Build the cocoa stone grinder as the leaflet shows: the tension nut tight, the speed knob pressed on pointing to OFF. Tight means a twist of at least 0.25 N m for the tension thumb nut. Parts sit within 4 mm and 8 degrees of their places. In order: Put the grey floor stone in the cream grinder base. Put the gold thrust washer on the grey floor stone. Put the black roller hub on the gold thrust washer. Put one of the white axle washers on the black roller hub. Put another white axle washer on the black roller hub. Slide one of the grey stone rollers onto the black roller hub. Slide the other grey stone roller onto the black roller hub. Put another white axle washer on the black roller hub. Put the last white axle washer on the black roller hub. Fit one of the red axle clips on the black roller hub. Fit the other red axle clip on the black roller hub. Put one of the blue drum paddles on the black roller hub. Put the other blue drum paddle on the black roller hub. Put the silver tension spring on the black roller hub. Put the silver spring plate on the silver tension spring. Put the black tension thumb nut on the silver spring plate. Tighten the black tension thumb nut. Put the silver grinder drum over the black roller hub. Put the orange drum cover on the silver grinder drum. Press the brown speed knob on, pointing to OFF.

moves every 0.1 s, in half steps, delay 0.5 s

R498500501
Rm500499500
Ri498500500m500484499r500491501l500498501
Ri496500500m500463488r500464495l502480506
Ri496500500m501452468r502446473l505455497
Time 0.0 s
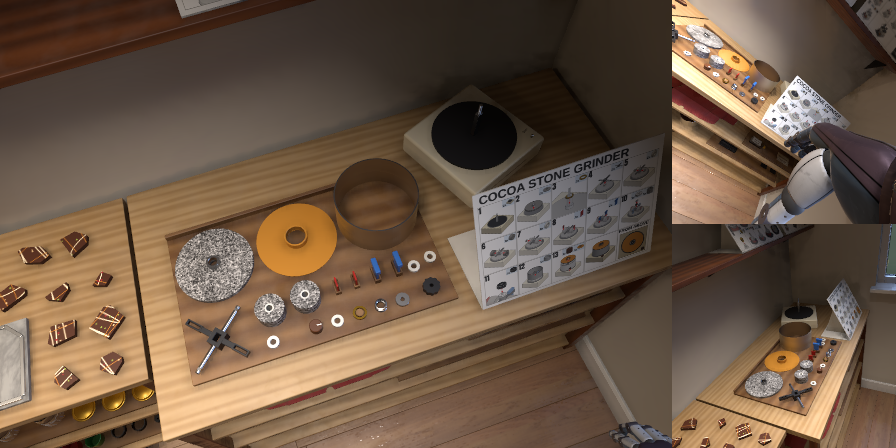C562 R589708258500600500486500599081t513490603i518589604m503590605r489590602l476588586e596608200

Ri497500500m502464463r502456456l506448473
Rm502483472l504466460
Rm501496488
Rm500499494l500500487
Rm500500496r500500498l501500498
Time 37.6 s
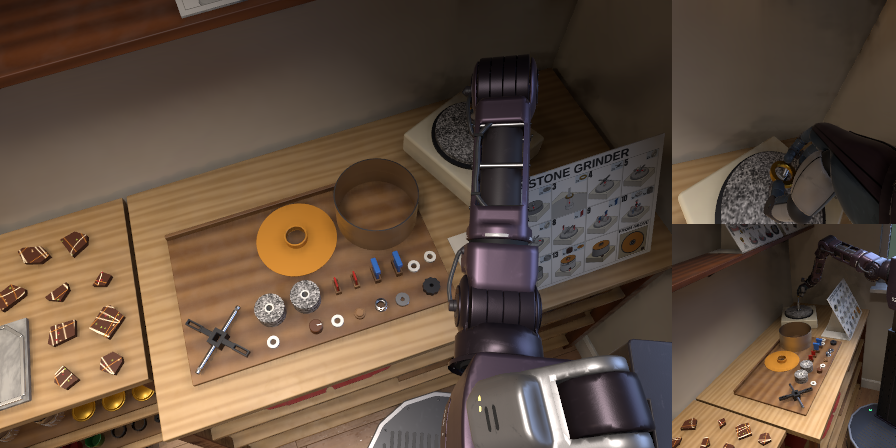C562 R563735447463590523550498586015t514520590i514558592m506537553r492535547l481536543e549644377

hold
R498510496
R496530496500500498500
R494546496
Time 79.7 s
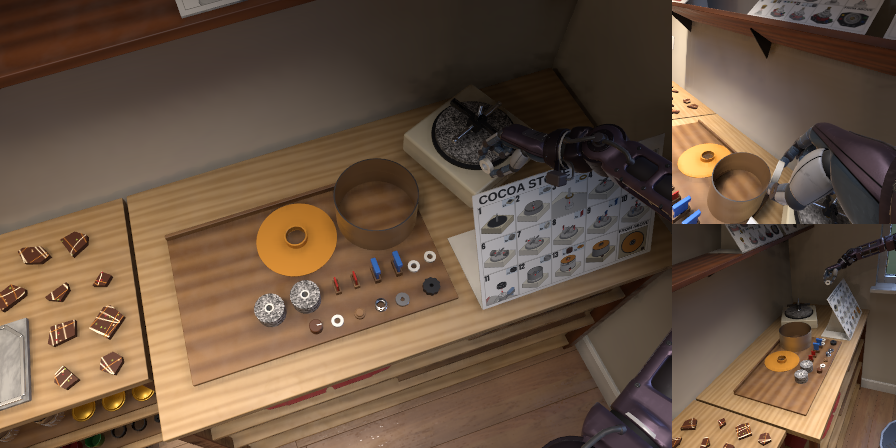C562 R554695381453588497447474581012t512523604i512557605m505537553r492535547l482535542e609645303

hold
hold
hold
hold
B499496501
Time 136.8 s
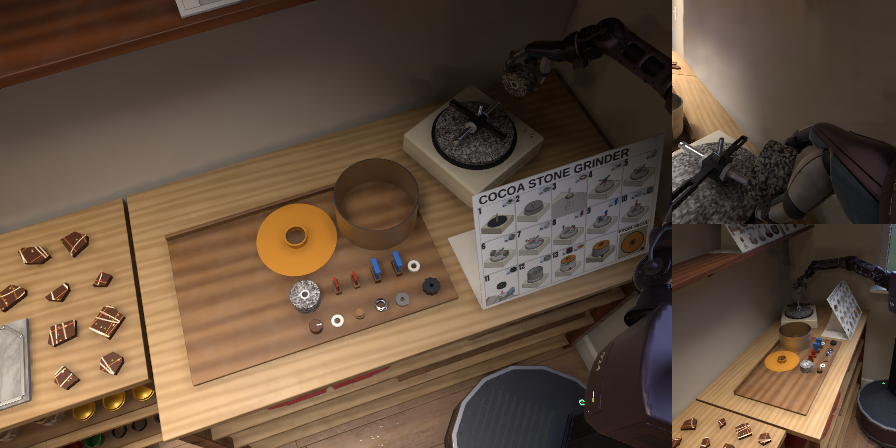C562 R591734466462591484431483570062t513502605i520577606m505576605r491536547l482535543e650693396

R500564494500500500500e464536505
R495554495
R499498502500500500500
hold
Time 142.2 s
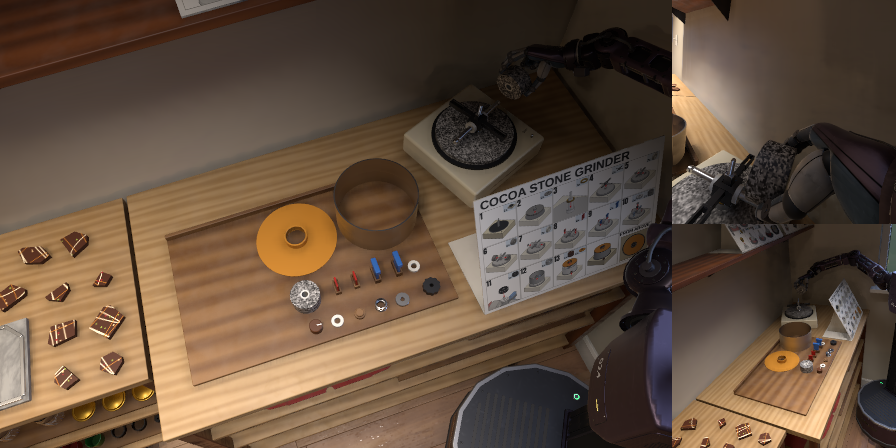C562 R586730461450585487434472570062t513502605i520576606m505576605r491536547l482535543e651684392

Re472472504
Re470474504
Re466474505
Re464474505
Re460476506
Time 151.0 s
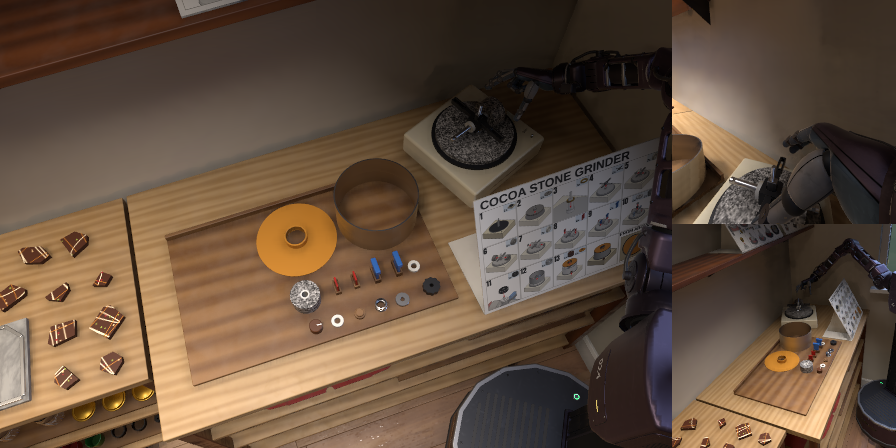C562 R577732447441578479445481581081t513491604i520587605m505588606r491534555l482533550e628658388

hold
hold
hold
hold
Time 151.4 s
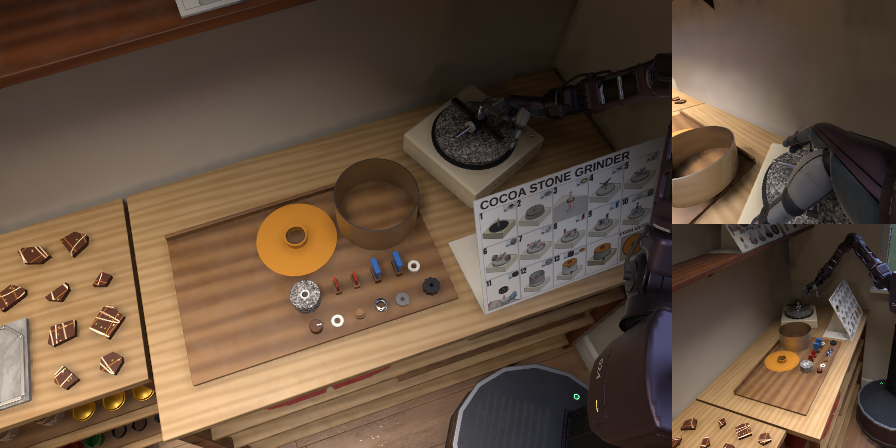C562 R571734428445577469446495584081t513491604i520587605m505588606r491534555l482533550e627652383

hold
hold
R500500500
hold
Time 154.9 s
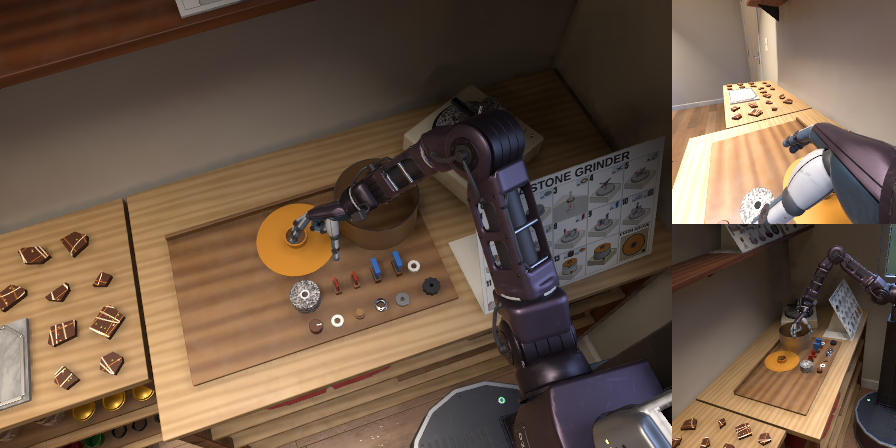C562 R472738363471577442411500545081t513491604i520587605m505588606r491534555l482533550e542653360

R502594496e491582537
R502586496e491580531
R501556498
R501522498
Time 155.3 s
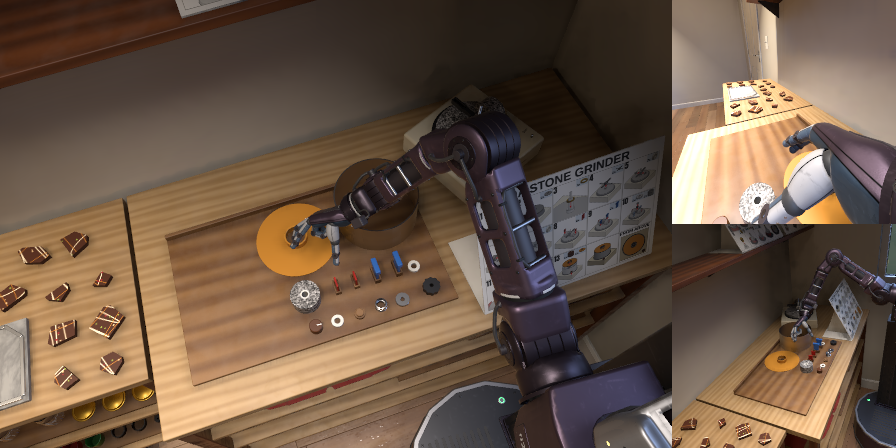C562 R472743362471577442411500545081t513491604i520587605m505588606r491534555l482533550e542660364

hold
hold
hold
R477508473
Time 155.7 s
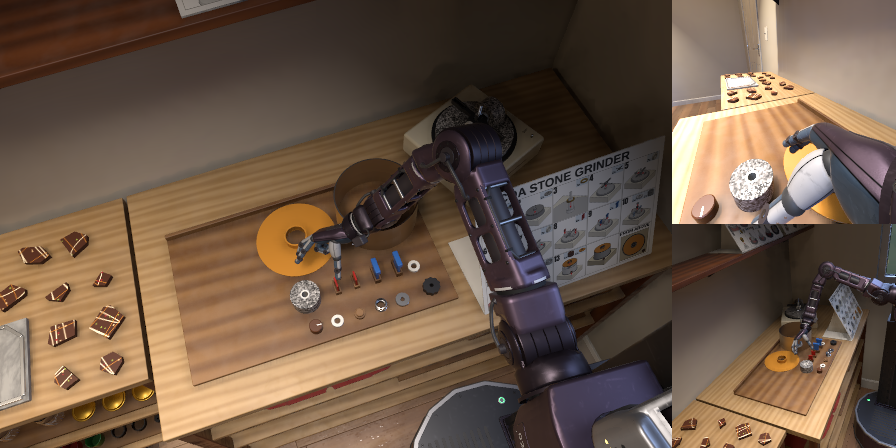C562 R472765362471576442410500545081t513491604i520587605m505588606r491534555l482533550e540676372

R455518448
R454530444
R464534457
R480536474502502501500
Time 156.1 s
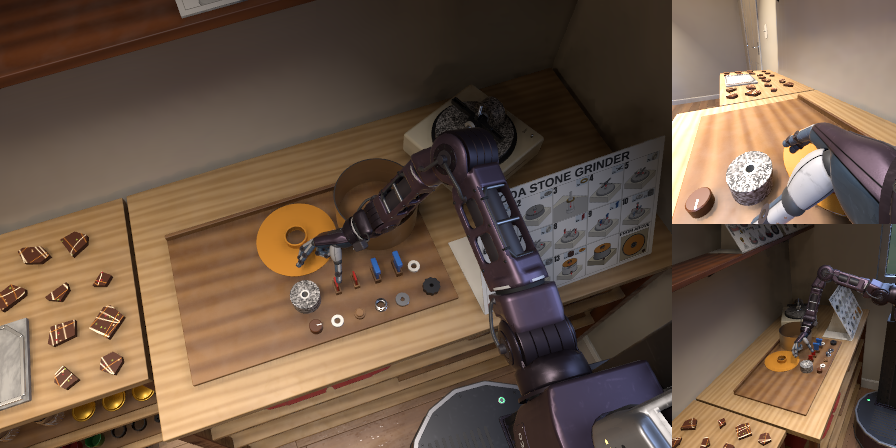C562 R472768362471577442411500545081t513491604i520587605m505588606r491534555l482533550e540679373

R493532491
R500520496
hold
R502502496r500499501
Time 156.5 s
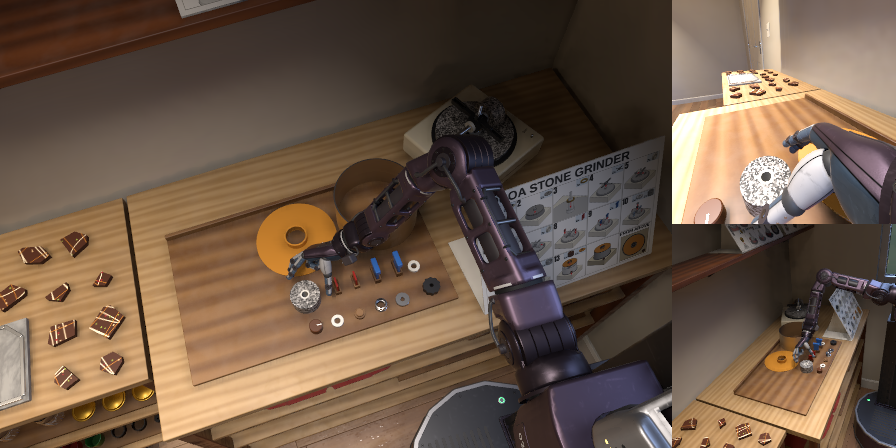C562 R466770356471577442411500545081t513491604i520587605m505588606r491534555l482533550e539686375

hold
Rr500499502
hold
hold
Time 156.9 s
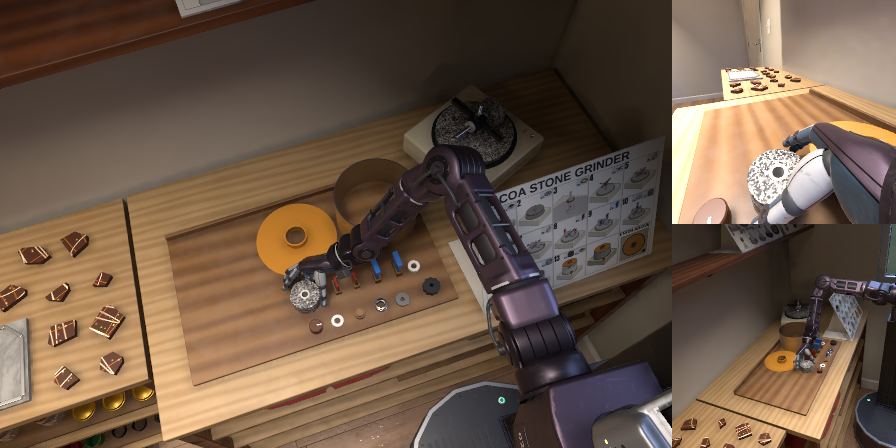C562 R463777352471577443411500545081t513491604i520587605m505588606r491534554l482533550e538693376

Rt500508501i500494501m500496500r500500501
hold
Ri500495500m500496499
Rt500504500i500496500m500496500
Rt500504500i500497500m500495500
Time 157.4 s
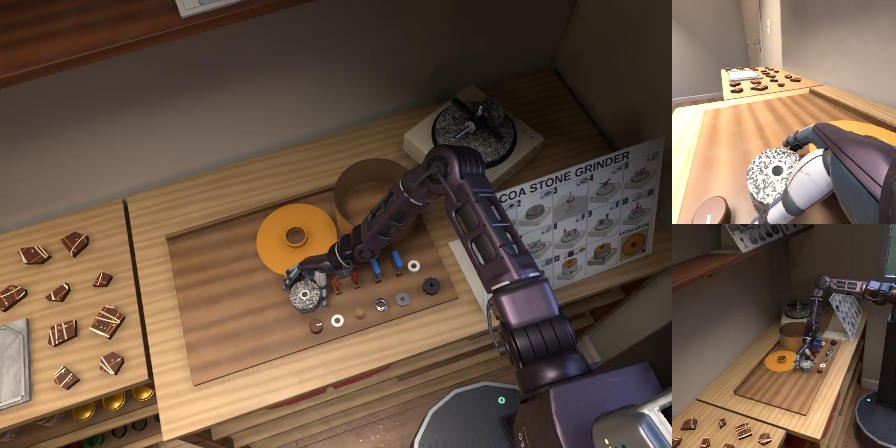C562 R463777352471577443411500545081t513491604i520587605m505588606r492533555l482533550e538693376

Rt500499500i500496500m501495500
Ri500496500m501495500
Rm500495500
Ri500501500m500495500
Rm500495500
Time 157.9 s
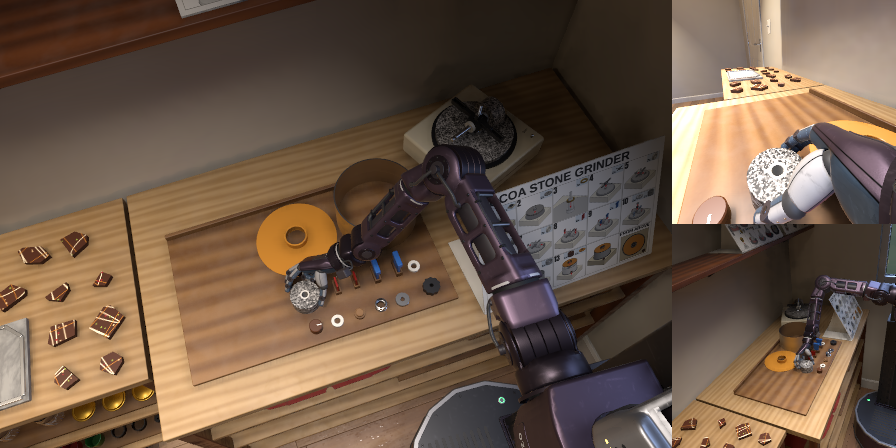C562 R463777352471577443411500545070t513499605i520580606m505583605r492533555l482533550e538693376

Rt500506501i500498500m500498500r500501500
Rt500517501i500492500m500493499r500501498l500500498
Rt501526500i500487500m500488499r500500498
Rt501527499i499488500m500487498r500500498
Ri499487500m500486498r500500498l501500498
Rt501526498r500500498
R499490497r500500498l501500498
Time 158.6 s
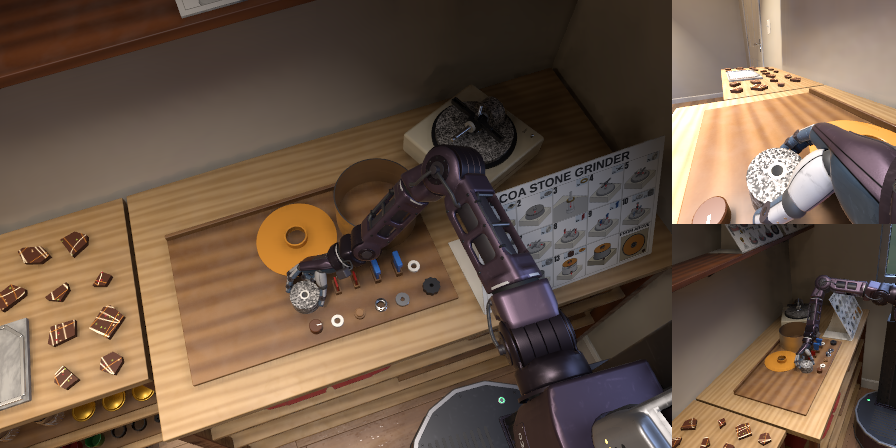C562 R463778352471577443411500545067t513497605i520578606m505576605r492533555l482533550e538693376

R499470497r500500498l500500498
R500454496
R502448494r500500498l500500498
R502456496
R501474498
Rt503526499m499486498r500501499l500501499
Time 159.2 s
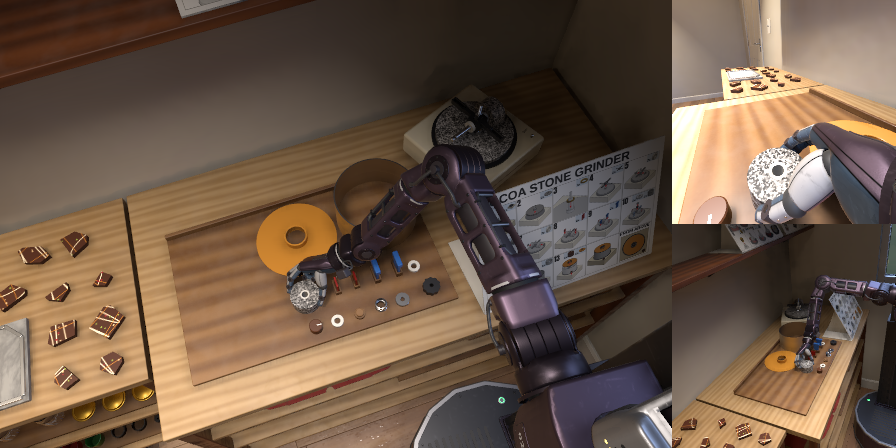C562 R463777352471577443411500545062t512501605i520575606m506575605r492534551l483533546e538693376

hold
hold
hold
Rr500501499l500501499
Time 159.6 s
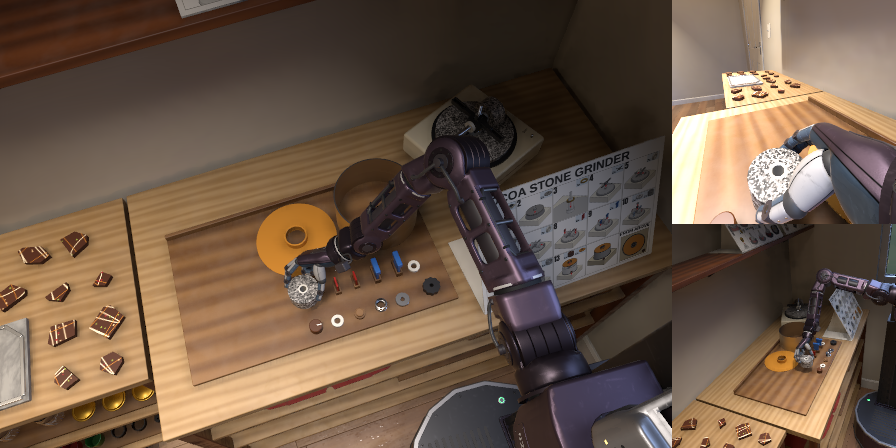C562 R463769352471577443411500546062t512501605i520575606m506575605r492534549l482533544e538684374

R501498494
hold
hold
R501496498
hold
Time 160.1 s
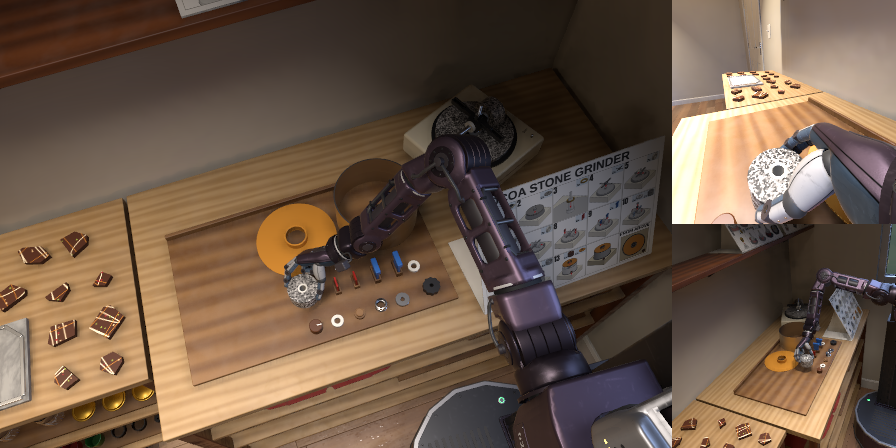C562 R463768352471577443411500545062t512501605i519575606m505575605r492535548l482534543e538683374

hold
R520482515506500492500
R537466531512500483500
R545456538515500480500
R542458533514500482500
R539460536516502483500e524448484
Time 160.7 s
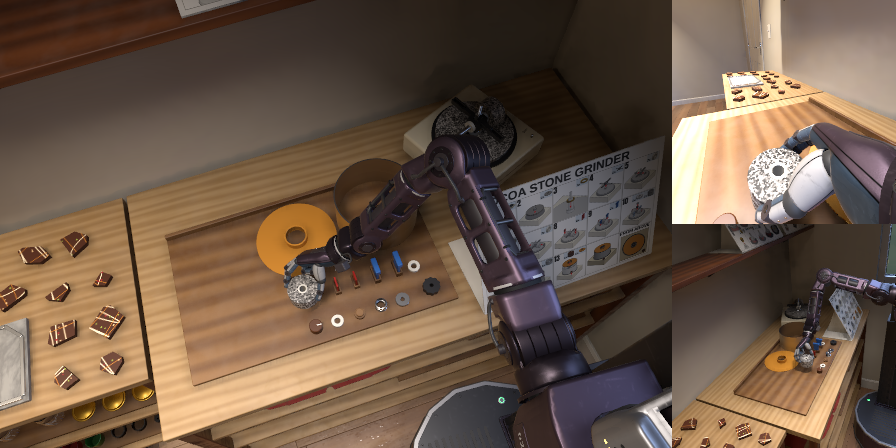C562 R463768352471577443411500545062t512501605i519575606m505575605r492535547l482535543e538683374

R544458540517500481500e478416449
R554450547520500474500
R564446549520498467500
R565442556523500466500
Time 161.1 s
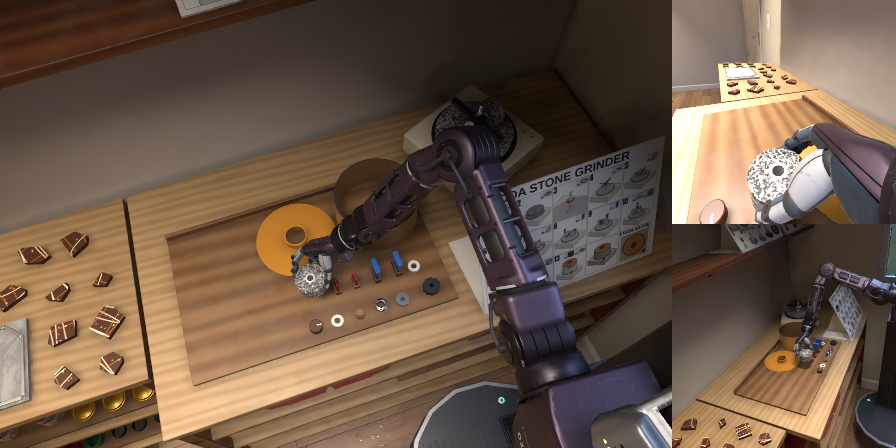C562 R469763358478583448411505546062t512501605i519575606m505575605r492535547l482535543e541674372

R567442561523500466500e445450414
R570446566522500468500e480468446
R571452569522500468500e513478479
R571460569525500467500e530484500
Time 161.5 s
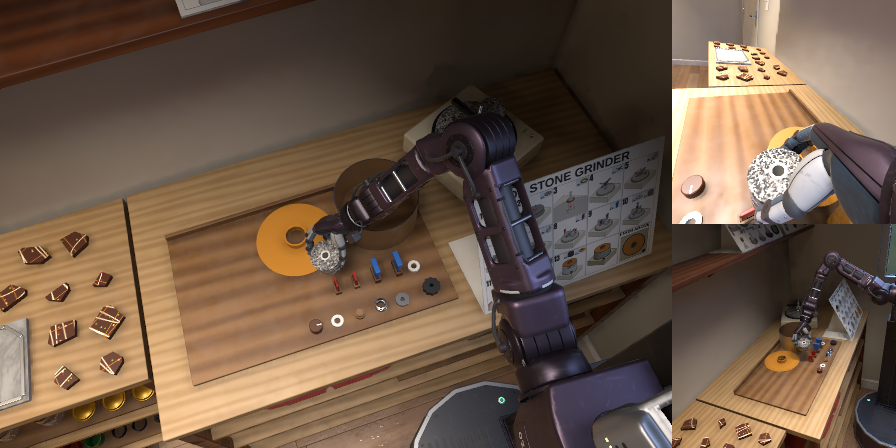C562 R478754368489591459412511547062t513501605i519575606m505575605r492535547l482535543e540658363

R569468568527500468500e527490507
R568478566527500468500e511498505
R566486565525500467500e488506502
R563492566525500467500t500526498m501487498r499501499
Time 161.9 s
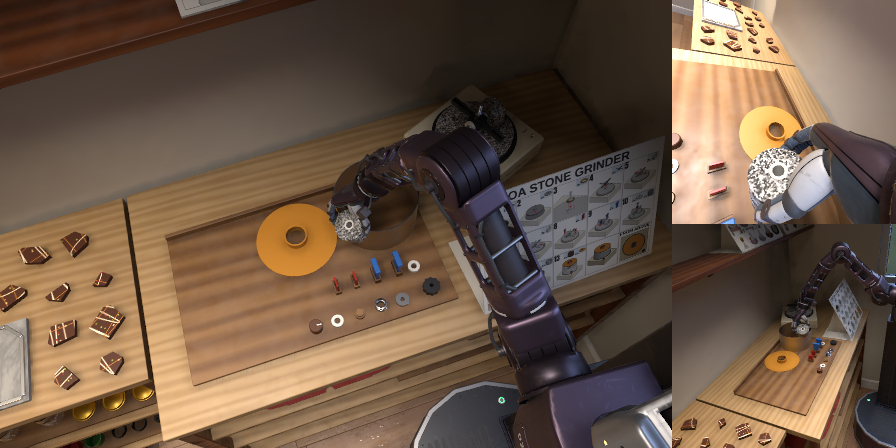C562 R492743381511596474416523550062t513501605i520575606m505575605r492535547l482535543e531646345

R566500565524500469500
R568506566525500467500
R572510565525500467500
R575512564525500467500t499525498
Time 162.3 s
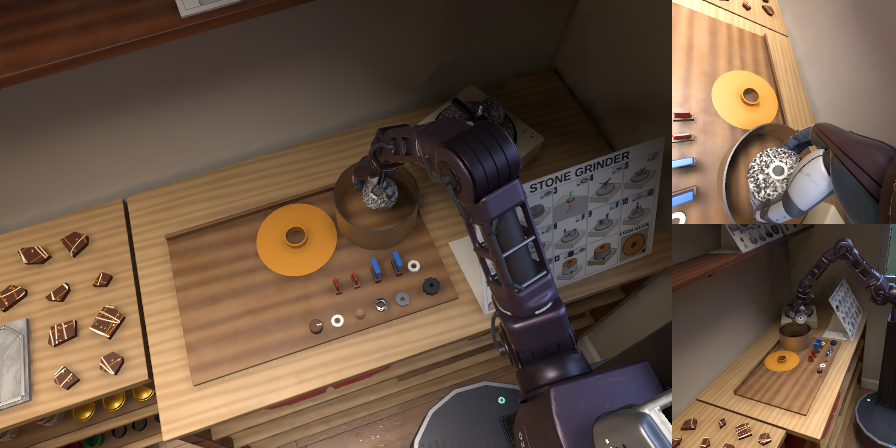C562 R507737396532594491422531555062t514501605i520575606m505575605r492535547l482535543e536643345

R575514564525500467500
R570514565525500467500
R563514562524500469500
R554510551520500474500
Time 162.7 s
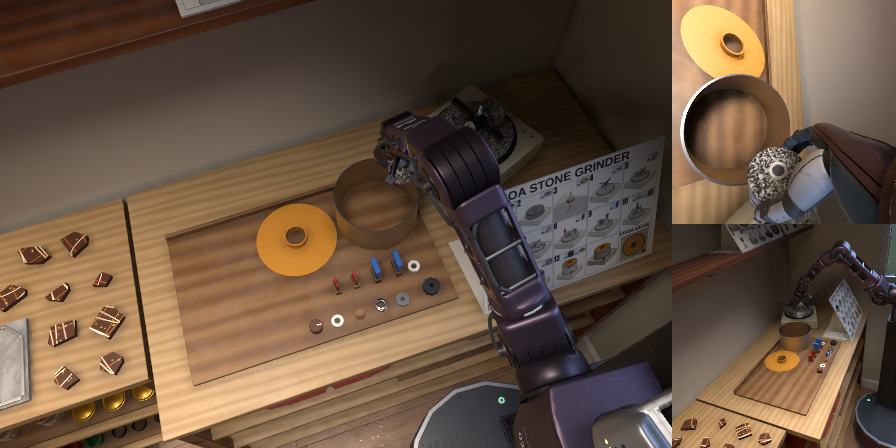C562 R521736410552585507430538561062t514501605i520575606m506575605r491536547l482535542e529647345

R539506536514500482500
R521502518
R507498503503498497500
hold
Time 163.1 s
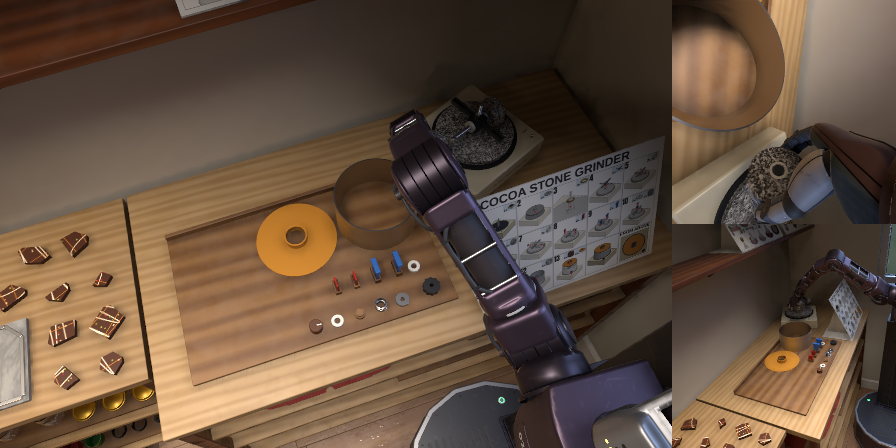C562 R534739423567572518438541567062t514501605i520575606m506575605r491536547l482535542e520656349

hold
R503486514506490501500
R504474532512478503500
R507464540516472504500
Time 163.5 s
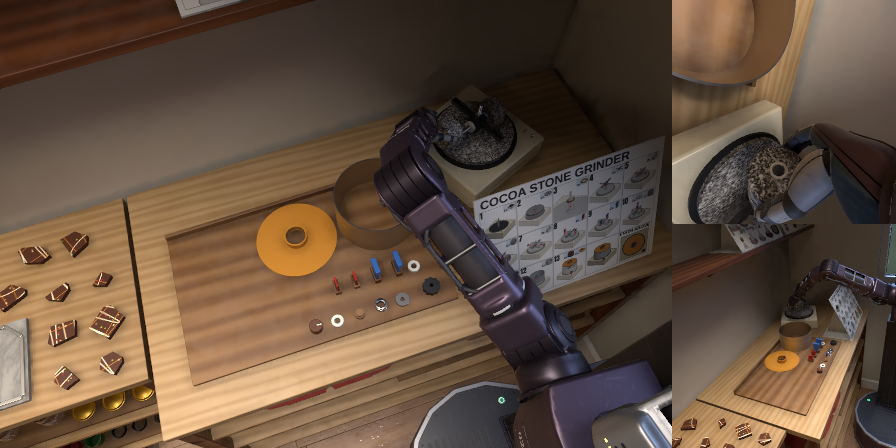C562 R544740434577558526445542572061t514501605i520575606m506575605r491536547l482535542e516665352

R508464538514474504500
R505474524510484502500
hold
R499494497502498501500
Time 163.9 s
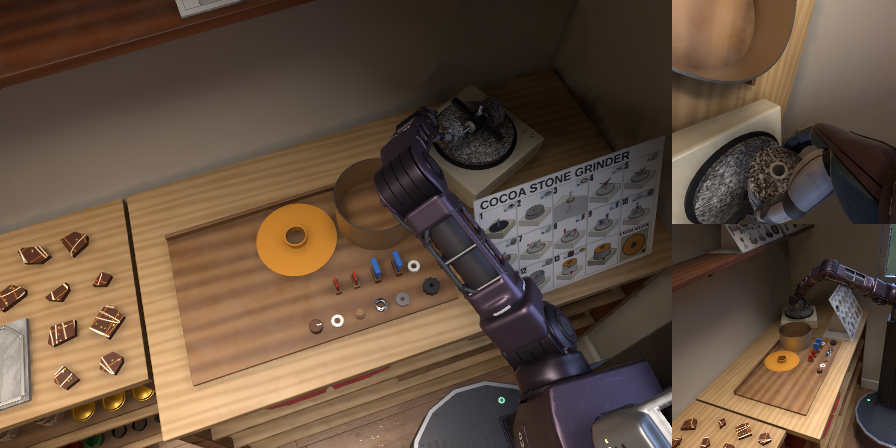C562 R544740434577557528444541572062t514501605i520575606m506575605r491536547l482535542e517664352

hold
hold
hold
R499498497
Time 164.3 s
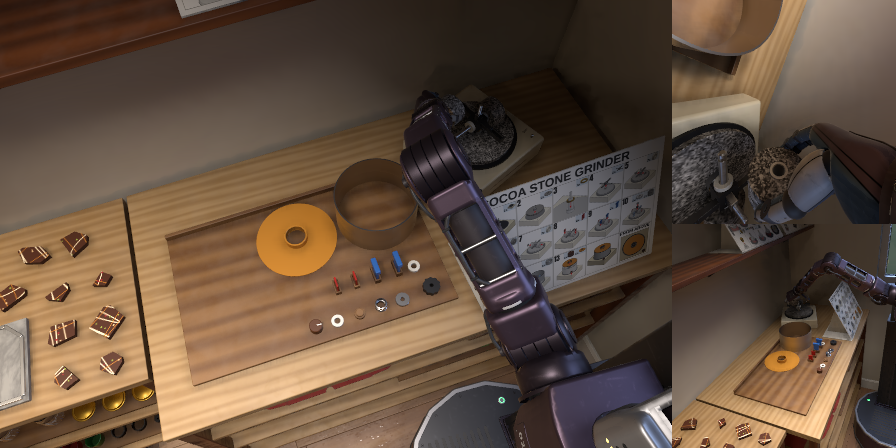C562 R545734443569556546431533564061t514501605i520575606m506575605r491536547l482535542e526659356

hold
R498498499
R498496499
hold
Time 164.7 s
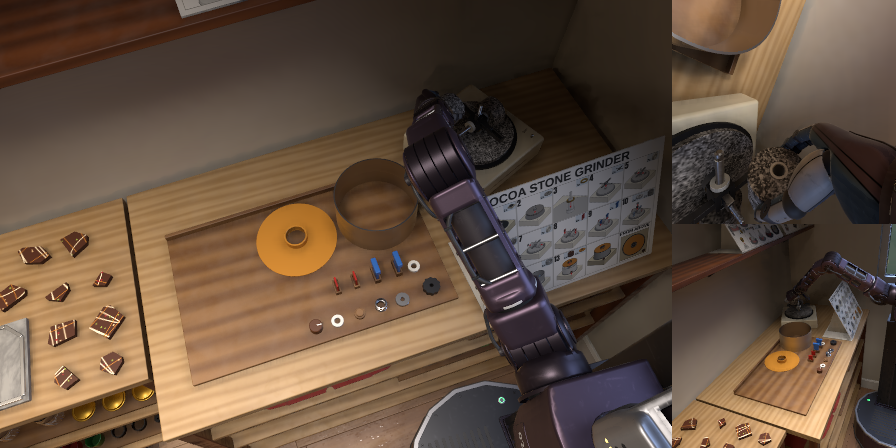C562 R545733443568556548429532563061t514501605i520575606m506575605r491536547l482535542e526659356

hold
hold
Rt498525499 B506502496
B517504488
B528507479
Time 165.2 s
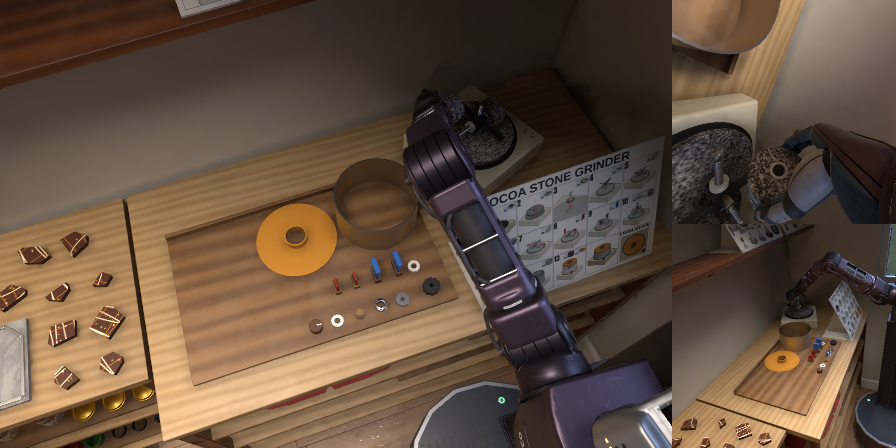C562 R544733444568556548429532563061t514501605i520575606m506575605r491536547l482535542e526659356

B538509472
B548511466
B555512461
B559513457
B562514455
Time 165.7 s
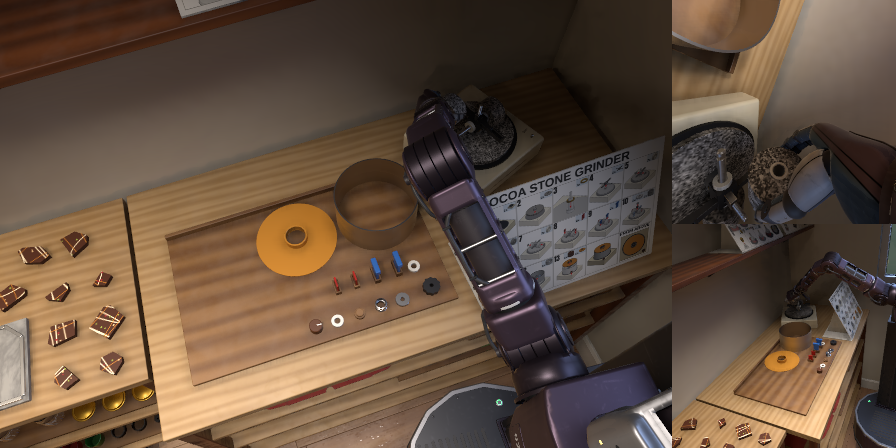C562 R545733443569556546430532564062t513501605i520575606m506575605r491536547l482535542e525659355

B563514454
B560513457
Rt500525498i498487499 B555512460
B549511464
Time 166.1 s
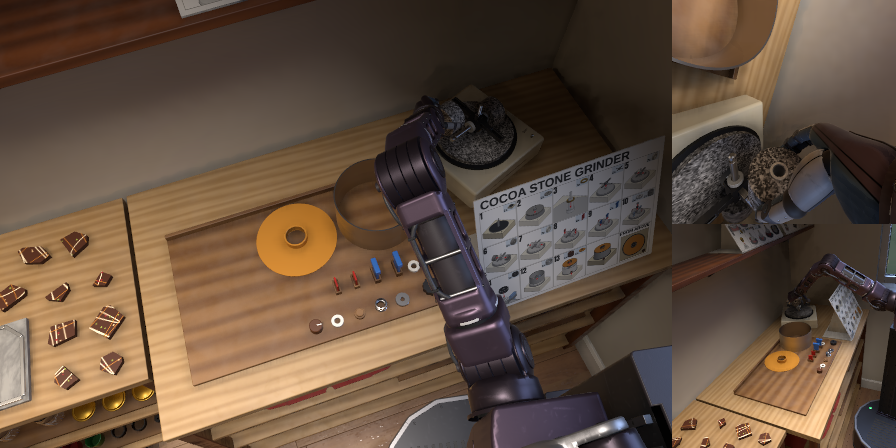C562 R543733436574556538439532572062t512501605i520575606m506575605r491536547l482535542e515659352

B540510471
B530507478
B519504486
B508502494
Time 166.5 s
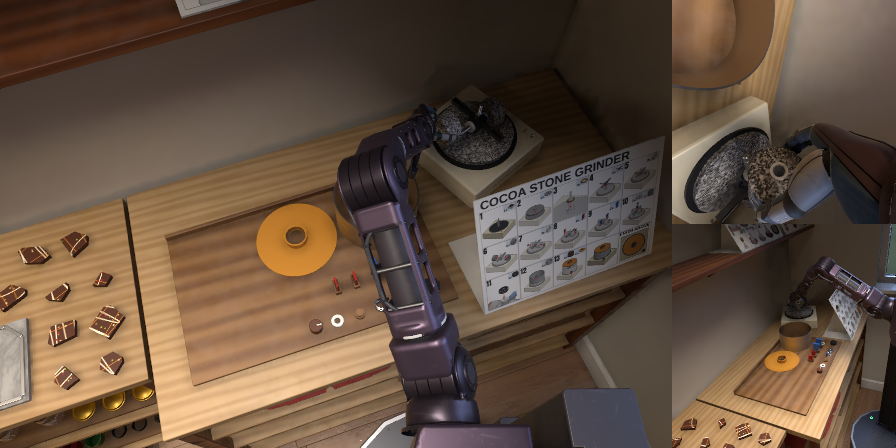C562 R542733430578556529448532579062t512501605i520575606m506575605r491536547l482535542e502659350

hold
hold
Rt501525499
hold
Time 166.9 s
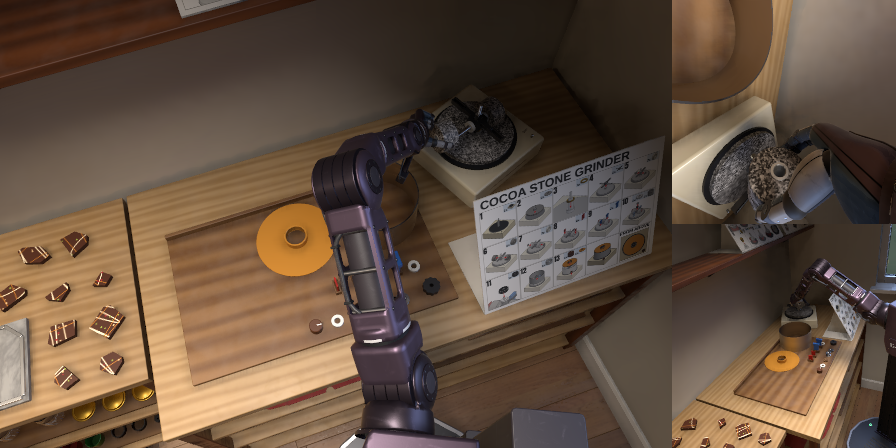C562 R540733426580556522455532584062t513501605i520575605m506575605r491536547l482535542e494659349

hold
hold
hold
R503512512506488498500
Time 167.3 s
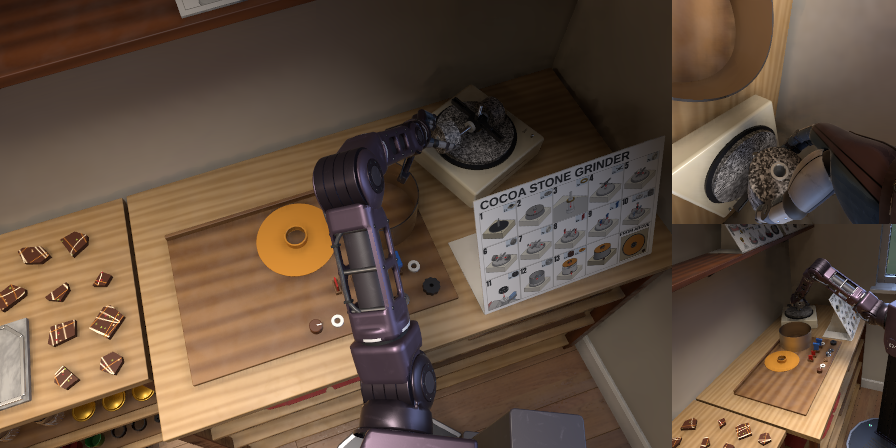C562 R541733425580556521456532584062t513501605i520575605m506575605r491536547l482535542e493659349

R505526526512478499500
R509536534514472499500
R509532532514472499500
R503520518510482498500
R500506504
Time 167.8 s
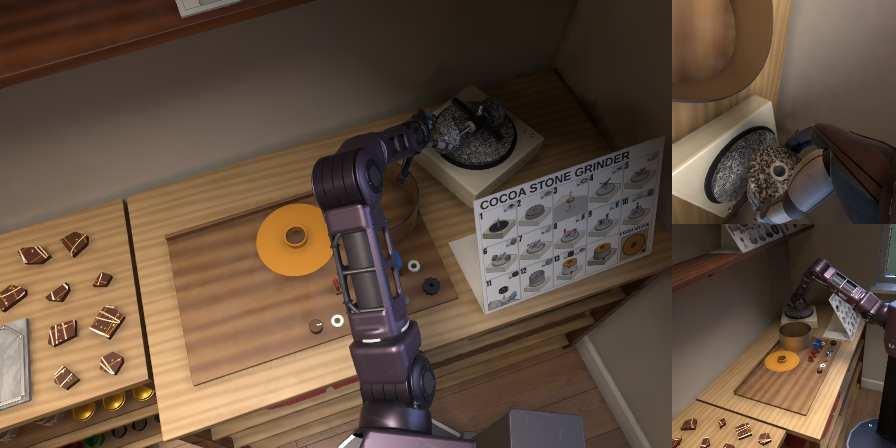C562 R540733425580556521456532584062t514501605i520575605m506575605r491536547l482535542e493659349

R496496498502498500500
R498496496
hold
hold
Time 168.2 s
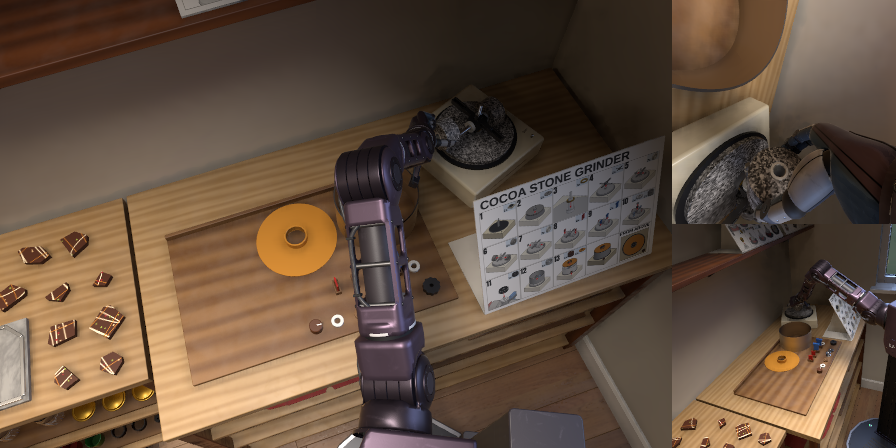C562 R542740432576553539442526578062t514501605i520575605m506575605r491536547l482535542e502663354

Rt498526499
hold
R498496496
hold
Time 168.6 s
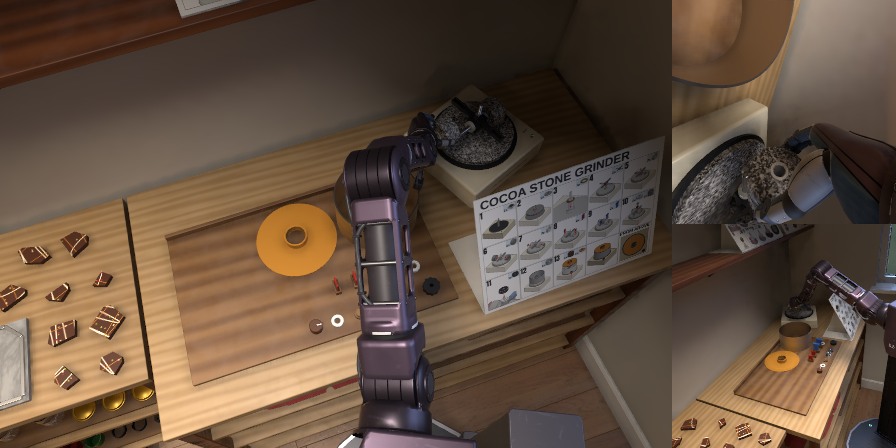C562 R542741433574552542440524576062t514501605i520575605m506575605r491536547l482535542e503664354

hold
hold
R502504500506498492500
R506514500513498485500
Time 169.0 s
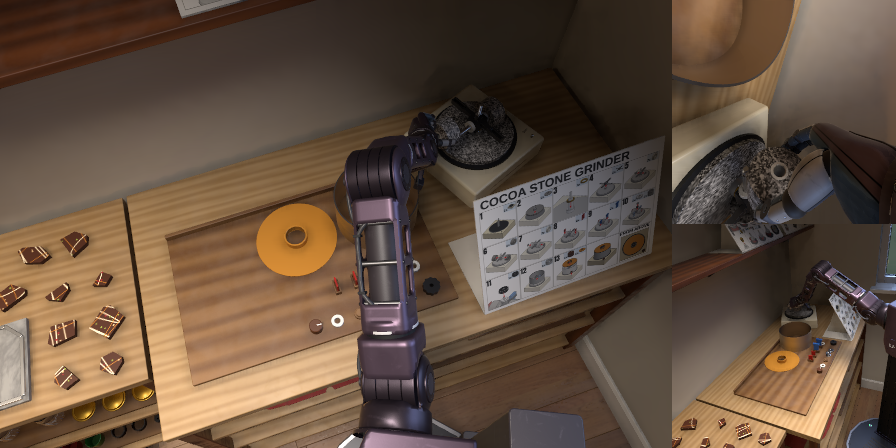C562 R542741433574552542440524576062t513501605i520575605m506575605r491536547l482535542e504664354

R504534498509500486500
R500548498504500494500
R500554498
R500550496e501546518
R500530496
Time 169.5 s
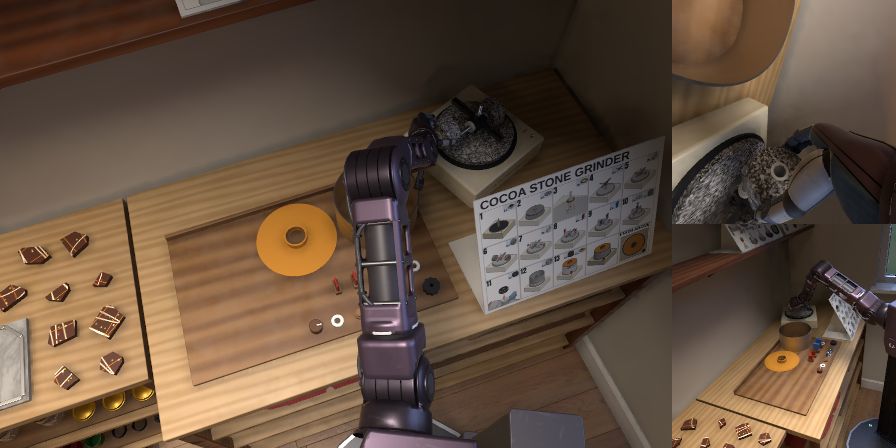C562 R542741433574551543440524576062t513501605i520575605m506575605r491536547l482535542e503665355

hold
hold
hold
hold
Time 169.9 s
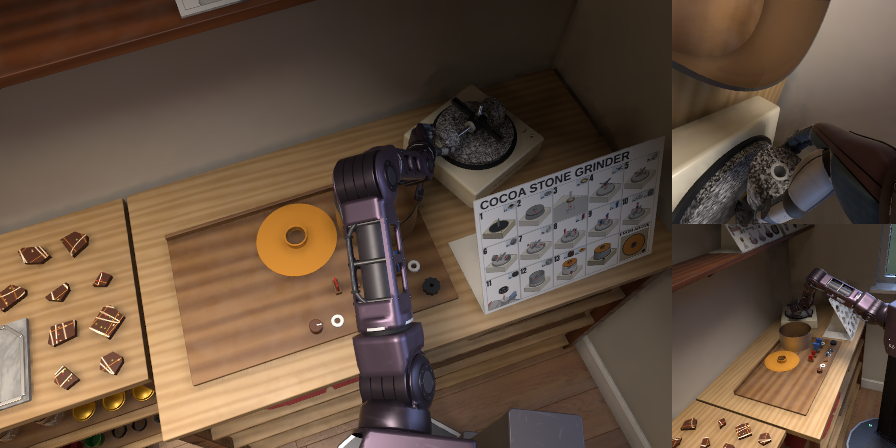C562 R543750434577544546441524577062t513501605i520575605m506575605r491536547l482535542e499673358

R500500500500500498500
R502502504502498496500
R506500506
R510498506
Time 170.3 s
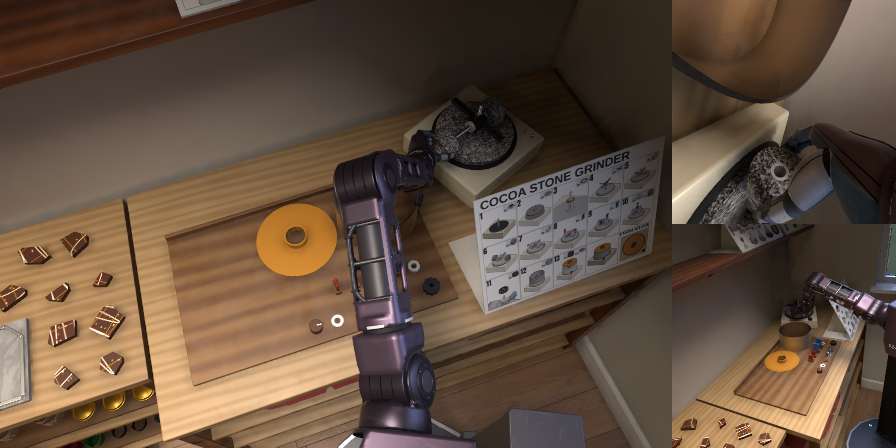C562 R543754434577544546441524577062t513501605i520575605m506575605r491536547l482535542e499677360

R512498507t500525499
R512498505
R508498502
hold
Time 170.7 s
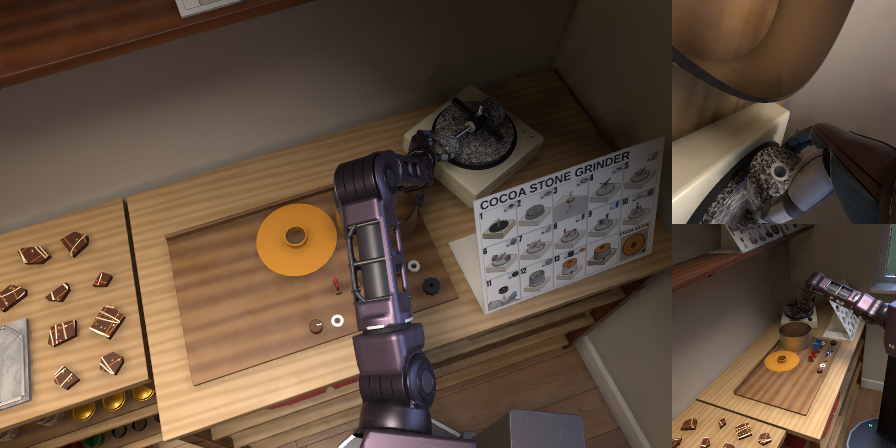C562 R543755434578543546441524577062t513501605i520575605m506575605r491536547l482535542e499678360

hold
hold
R506496504
R514496511
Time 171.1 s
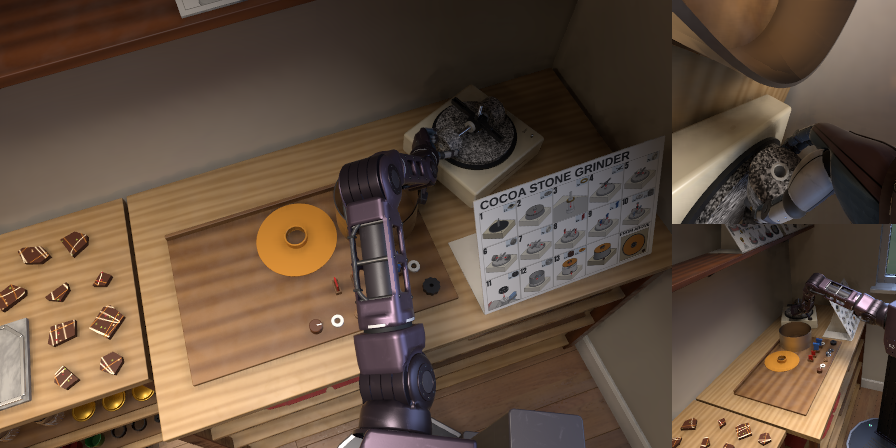C562 R545755436578542547441524577062t513501605i520575605m506575605r491536547l482535542e501679361

R521496517
R525496517
R527496517
R527496517
R525494517
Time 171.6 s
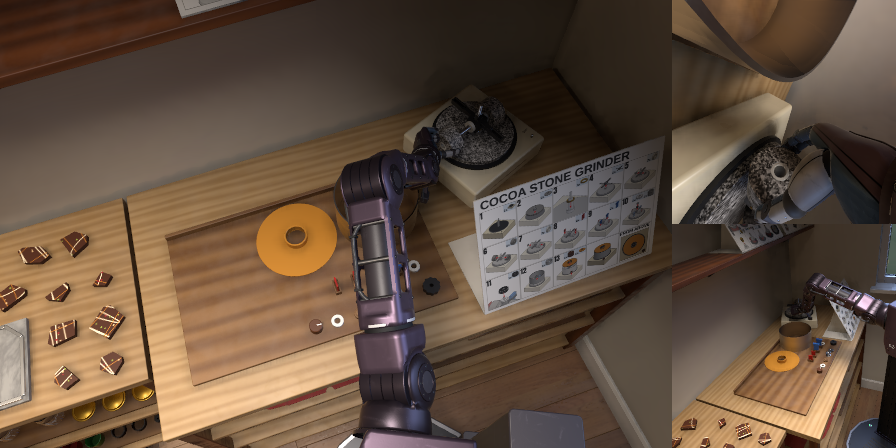C562 R546755437578542547440524577062t513501605i520575605m506575605r491536547l482535542e502680361

R521496515
R514496511
R508496504
R504494500t500525498i498487500m500487499
